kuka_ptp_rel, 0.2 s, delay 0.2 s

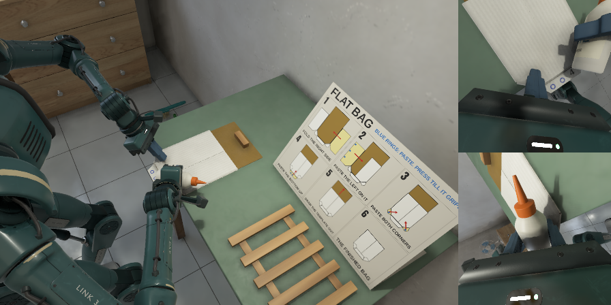R joints 38 57 -73 125 39 -34 -72, 394 -85 39, 43 63 -64, -36 -53 -77, 45. L joints 53 34 -84 121 37 -70 -138, 385 21 22, 35 -34 -87, -70 -71 0, 0. Torso joints 388. Base. Camera 239 -613 837, 32 53 -79, 86 -51 1

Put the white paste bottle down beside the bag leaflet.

R: PTP_REL {A1 1.45, A2 0.67, A3 0.51, A4 1.76, A5 1.45, A6 -1.59, A7 0.37}
R: GRIP(34.8)
L: PTP_REL {A1 0.91, A2 0.55, A3 0.72, A4 1.60, A5 1.03, A6 -1.46, A7 0.70}
